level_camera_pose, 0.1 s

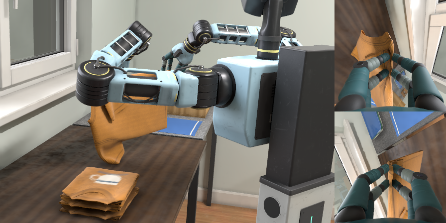R 19 296 1790, -53 74 41, 59 67 -45, 0, tips 19 -7 131, 19 9 131, -19 9 131, -19 -7 131. L -198 295 1506, -53 74 41, -59 -67 45, 1, tips 17 9 131, 19 -8 130, -19 -10 128, -19 7 128. Base. Camera 602, 1 25 97, 100 -6 0
R505574697447574541559567455000t500500500i500500500m500500500r500500500 L450574627447574541441433545001t500500500i500500500m500500500r500500500 B500500500

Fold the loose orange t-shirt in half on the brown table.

R500579701t499523486i500467479m500466477r500534477 L446578630447574541441433545000t501477487i500531479m500523487r500476484
